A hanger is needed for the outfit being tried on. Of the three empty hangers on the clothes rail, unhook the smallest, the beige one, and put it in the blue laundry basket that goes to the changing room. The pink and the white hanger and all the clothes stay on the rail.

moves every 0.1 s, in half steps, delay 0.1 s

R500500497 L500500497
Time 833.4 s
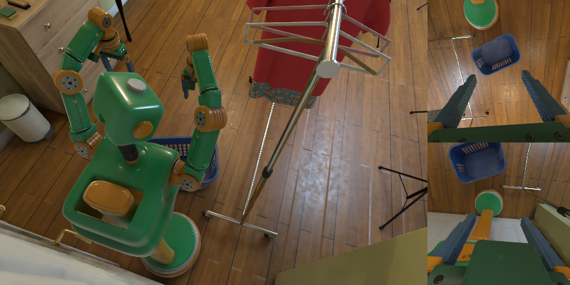C559 R494682400500600501595500469080e504648357 L424682425499600500405499531080e399648389

R501498499506502500500
R506492503513506499500e516500488
R511484506523512501500
R517478509530516502500
R520472509532518502500e529498464
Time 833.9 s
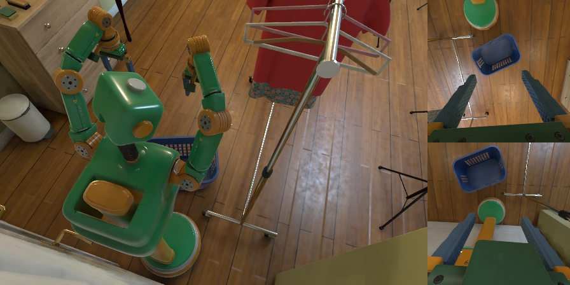C559 R496679402501599516592505462080e508647351 L424682425499600500405499531080e399648389

R522466509532520502500e529502467
R522464509534520501500e528504468
R524464508533520500500e526504470
R522462506532520502500e528508471
R524462505532520502500e529512475
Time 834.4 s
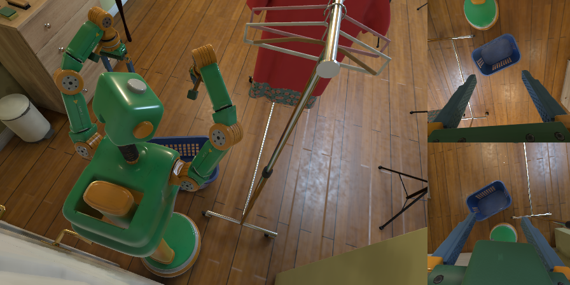C559 R502669405504590544584521450080e516648342 L424682425499600500405499531080e399648389

R524462502532520502500e529514478
R524462502532520502500e527516482
R523462501534520504500e527516485
R521462499534520504500e526518487
R521462496531520504500e524518491
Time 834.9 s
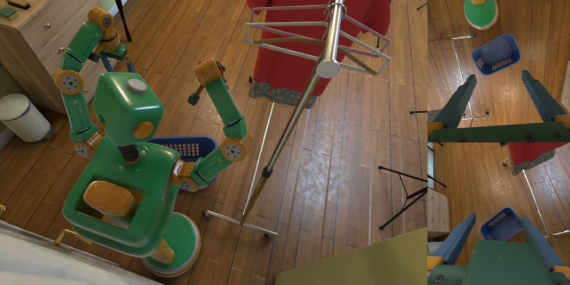C559 R508660405511575566574538445080e522651338 L424682425499600500405499531080e399648389

R523462495531520504500e521518494
R523460492532520502500e521518494
R523460489534520504468e520518495
R523460487534520504500e517514492
R524460485532520502500e513512488
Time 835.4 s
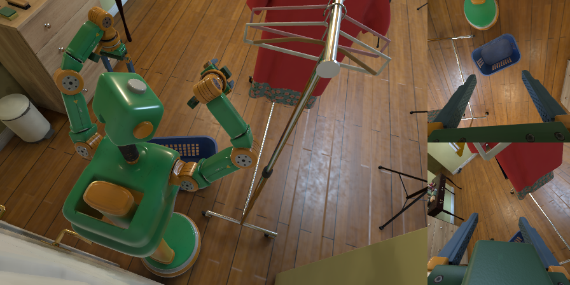C559 R514649404522553582562557447061e528656335 L424682425499600500405499531080e399648389

R523458484531520504500e512510492
R523458481532520505500e509510492
R522460479534522504500e509510495
R523460478534522504500e509510497
R525458477532520505500
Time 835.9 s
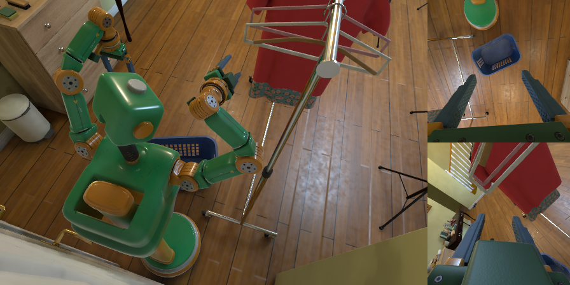C559 R521639399537527589551574456048e531659333 L424682425499600500405499531080e399648389

R525458474531520504500
R526458472534522504500
R526460472534522504500 L497500497
R529460473532522505500e504506502
R532462473531522504500e504506507
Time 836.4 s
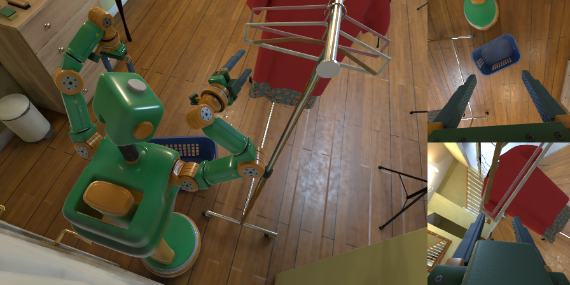C559 R529627392554501584539588474048e532661331 L424682425499600500405499531080e399648389

R533466474530522505500
R532468475527520505500
R526474478523518504500
R518480481518514502500
R510488488511508500500
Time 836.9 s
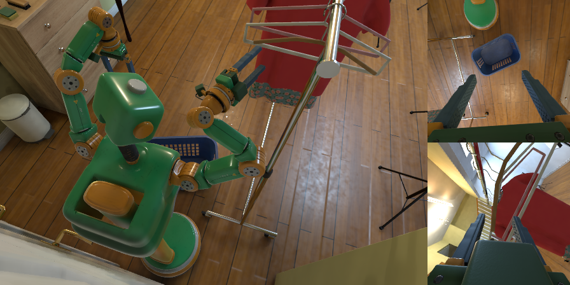C559 R537620387567487573532594487048e533662331 L424682425499600500405499531080e399648389

hold
hold
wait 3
R494498497
hold
hold
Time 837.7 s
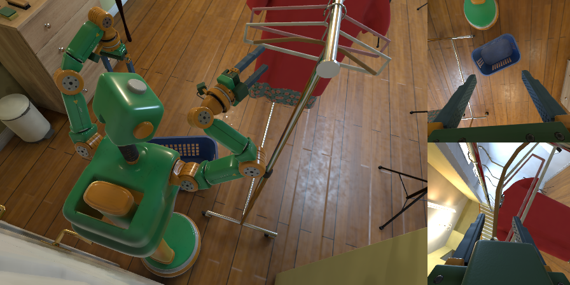C559 R538619386568485571532594490048e533662331 L424682425499600500405499531080e399648389

R497500497
hold
R501498501
R516494517
R531492536
R545488551
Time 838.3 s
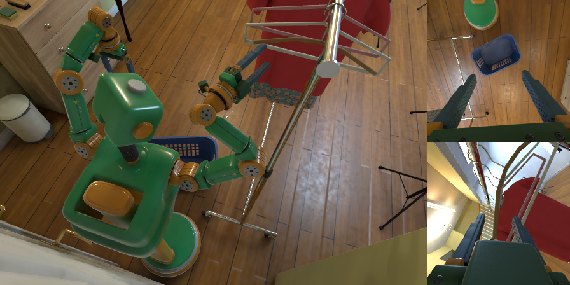C559 R540618389568485571532594489048e533662332 L424682425499600500405499531080e399648389

R549486555
R544486547
R532490533501500499480
R516492520
R505494509
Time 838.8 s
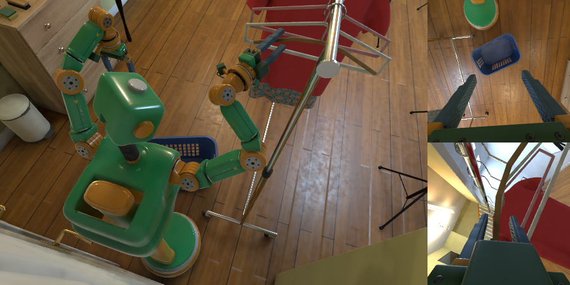C559 R552615402569486571531594489028e534664337 L424682425499600500405499531080e399648389

hold
R499498499
hold
R499500499500500500472
hold
hold
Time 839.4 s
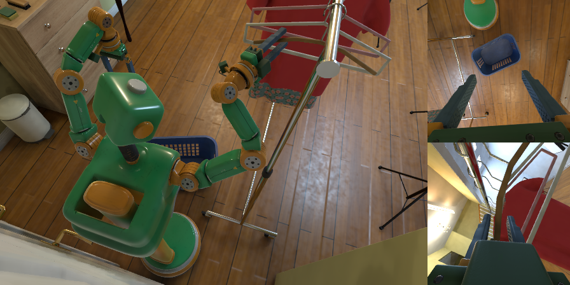C559 R553615402568485571532594489019e534664337 L424682425499600500405499531080e399648389

hold
hold
hold
R497490497
R497480497
R500472497
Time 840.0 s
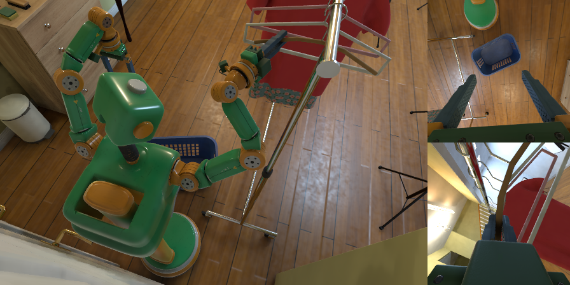C559 R553613402568486572531594489009e534663338 L424682425499600500405499531080e399648389

R502472496
R503474494
R507478493
R513480490
R516480491
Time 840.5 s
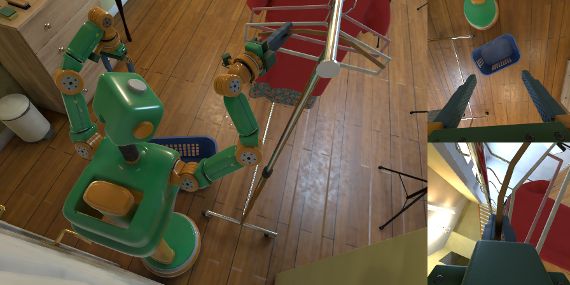C559 R555607401568486572531594489009e531660339 L424682425499600500405499531080e399648389

R520482489
R527488488
R533498485
R534508484 L500502497
R522530488 L509506495497496494500
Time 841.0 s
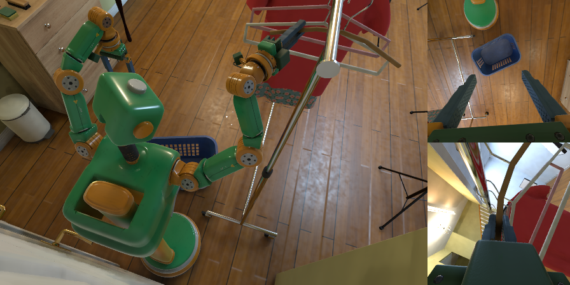C559 R562605399568485572532594489009e531660338 L424682425499600500405499531080e399648389

R506552495 L519512491495494486500e481508512
R497580500 L527520488491490478500e470514517
R490596501500498503500 L534524487487486474500e468518519
R482588501498494513500 L537522487482482473500e473520520
R475570499495488524500 L536518486481482474500e474522522
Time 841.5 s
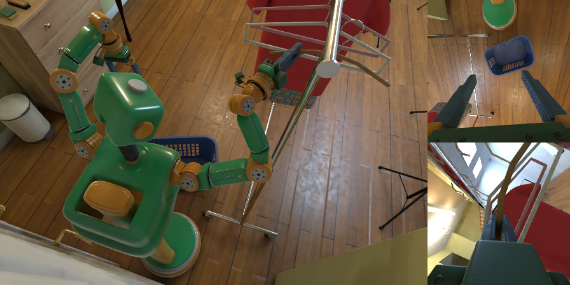C559 R563625398568485572530595492009e540675331 L433687422517598491404519520080e392651392

R466554499495484530500 L533516485480482475500e475524523
R459542497498482532500 L532516487478482477500e477524522
R459538497496480534500 L530514488479480478500e480522519
R459538497496480534500 L530512491478480480500e483520514
R458538496496482534500 L530510491478482480500
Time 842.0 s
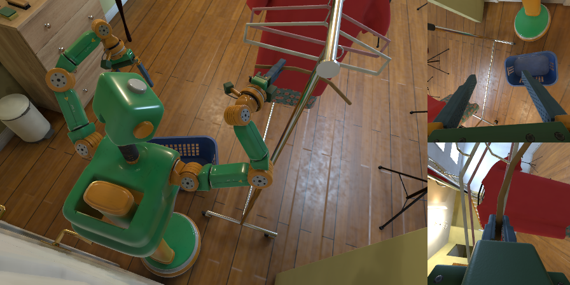C559 R555636398557504582505600492009e541676329 L441691419537591479407537500080e387656397

R456538494496482534500 L530510491478482480500
R455538496495482532500 L527510491477482481500e480528516
R453536497495482532500 L526508492475482482500
R452534499495480532500 L526506495475480482500
R450532500495478532500 L526506495477480481500
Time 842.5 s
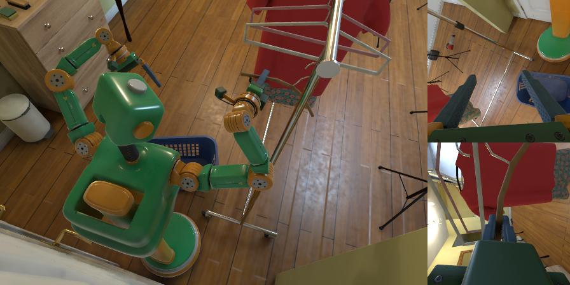C559 R543647398537523590474596486009e541677328 L450693418557576467418550473080e382663401

R450528503495476530500 L526506495475482482500
R447522505495474527500 L524504494475482482500
R449518510496470525500 L524504496475482482500
R449516513496468523500 L523504498474482484500
R449512515498468521500 L521504499474482484500
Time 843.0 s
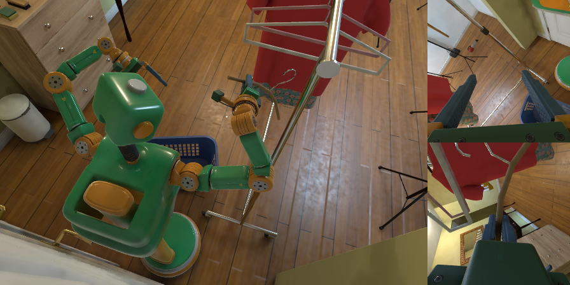C559 R530653400507533594457586473009e542679327 L457695417573557463432552448080e378669403

R449508515499468520500 L521504499475482485500
R449506513499466517500 L521502499475482485500
R450504511499466517500e501506499 L520502501474484484500
R450504511499466517500 L518502502472484485500
R452502510501466518500 L518504505474482486466
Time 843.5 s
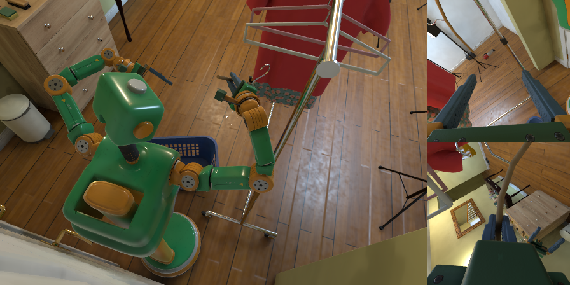C559 R518655404476532592453579460009e542681328 L463696417584539463447546429080e375674404

R453502508499466517500 L517504503474482486500
R455500507499466517500 L517504503474484486500
R455500507501466516500 L515504505474484486500
R455500504502466517500 L515504508472484485500
R456498503501466518500 L514502506472484485500
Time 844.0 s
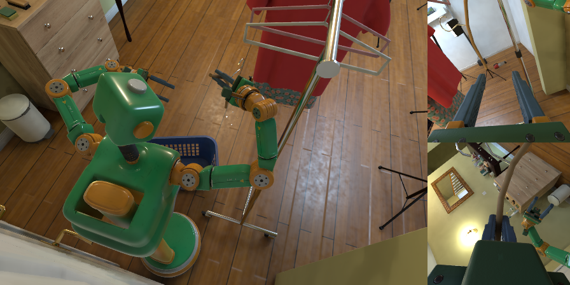C559 R506655407444526579456571445009e543682331 L468697419593520469464531412046e372680405

R459498500499466517500 L514502506472484485500e497516503
R462498497499466517500 L513504507474484486500e497518503
R465496498499468517500 L513506507472484488500
R466496496499468517500 L511504509471484486500
R470496495499468517500 L508504509474486486500
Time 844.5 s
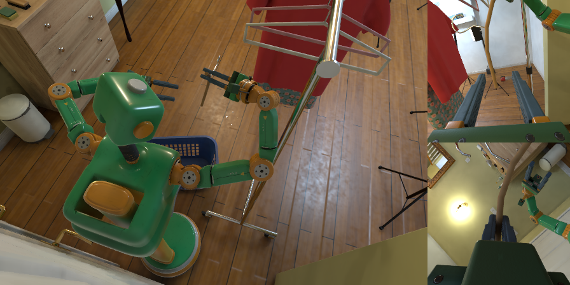C559 R497655407419515557464564432009e543683337 L472697421598501480480510402046e371686405

R476498495501474516500 L507504507479490489500
R482498495501482510500 L504504504483492491500
R490498495501490504500 L501502501490494495500
hold
hold
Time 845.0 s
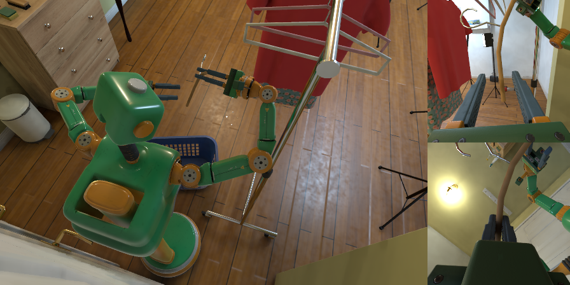C559 R493654407409507541471561426009e542684343 L474698423599491489489495401046e370692406

hold
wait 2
L497500497
L496500496
hold
hold
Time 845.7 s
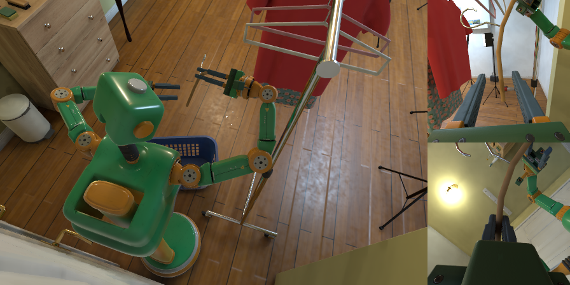C559 R493654407409507541471561426009e542684343 L474698423599491489489496401046e370692406

hold
L521498494
L547494492
L563494491
L565494491
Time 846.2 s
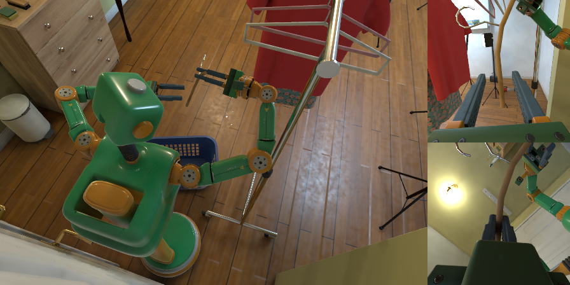C559 R492654407409507542471561427009e542684343 L480697422599491489488496401046e373693408

L554496490500500500500
L538496491500500500482
L521496494
L511498495
hold
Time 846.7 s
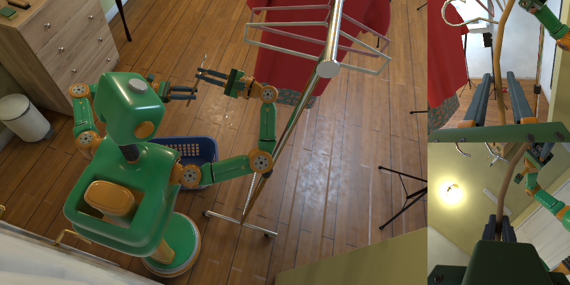C559 R493654407409507542471561427009e542684343 L492696420599491488488496401028e383695413

hold
hold
L497500497500500500472
hold
hold
L497498497
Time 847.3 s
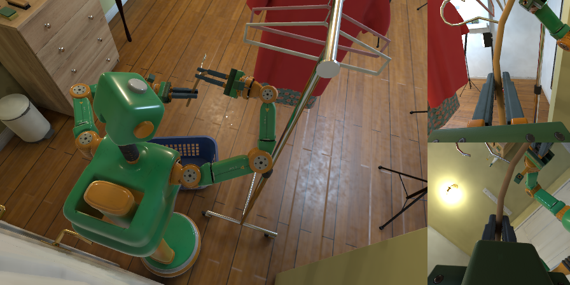C559 R493654407409507541471561426009e542684343 L492697420599491489488495401010e384695413

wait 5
L496498496
hold
hold
hold
R497500497500500500538
hold
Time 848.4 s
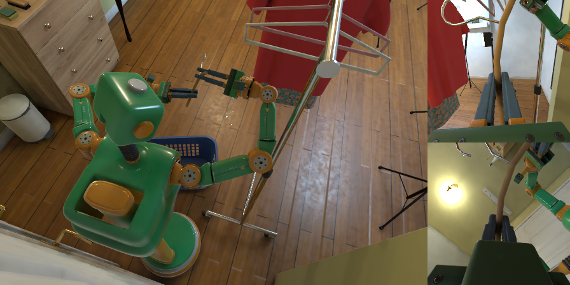C559 R493654407409507541471561426009e542684343 L492696420599491489488495401010e383695413

hold
R496500498
hold
hold
R508508500
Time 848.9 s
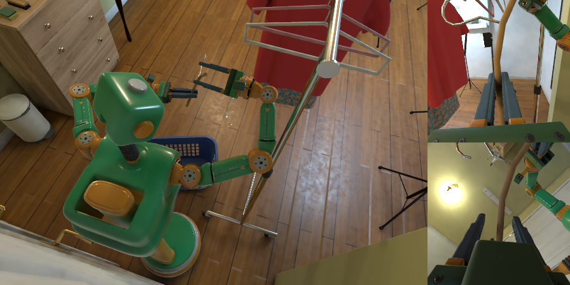C559 R493654407409506541471561426047e542684343 L492696420599491488488496401010e383695413

R530522502
R551538507
R565548510 L499500499
R550540518499494496500 L491506503498500504500
R513518529496480490500 L478518509497500511500
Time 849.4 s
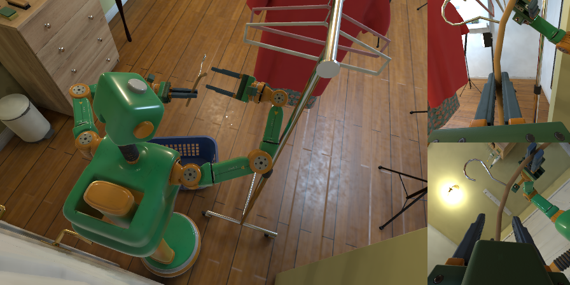C559 R504662409409506541471561426047e543687344 L492697420599491489488495401010e383695413

R481506532492474488500 L461530520492500521500
R467506523492478491500 L445542529489500529500e486436485
R471506510495488494500 L438548531489500535500
L441550528489500538500
L444550525488498539500e498460486
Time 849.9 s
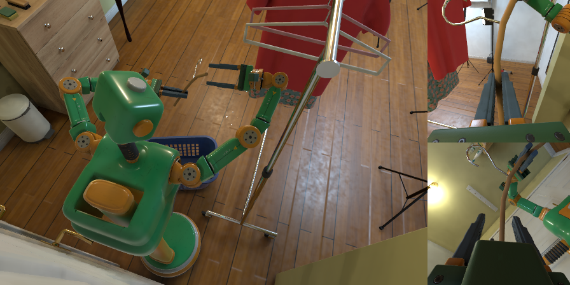C559 R501665415404514524488558420047e534680362 L479708428598517488491484402010e379681409

R500500494500500500500 L445548527488496539500e499474490
L444546528488494539500e500484494
L441546531489494538500e504484496
R494500497 L440546529488492536500e507486499
L441544525488490536500e508488500
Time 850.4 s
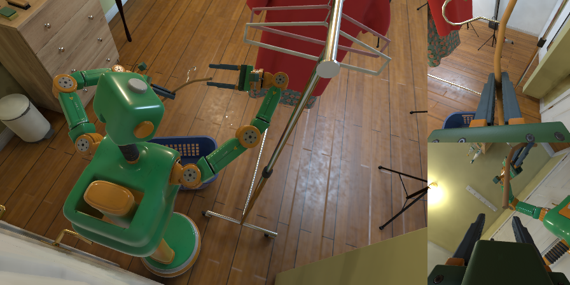C559 R502665415404514524488558419047e534680362 L464720436587548489504472404010e378676407

R497500494 L443546524489490538500e511494503
L443550524490490539500e513502507
L447552522492490535500e511506509
L457546519495490527500e508508509
L473534512498494516500
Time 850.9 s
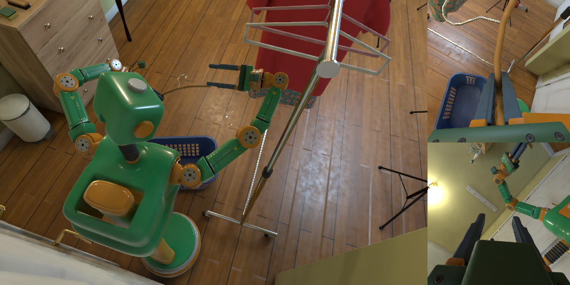C559 R502665415404514524488558420047e534680362 L452732442571570491520468408010e379676407

L487516504
L496502498500498503500
L499498496
hold
hold
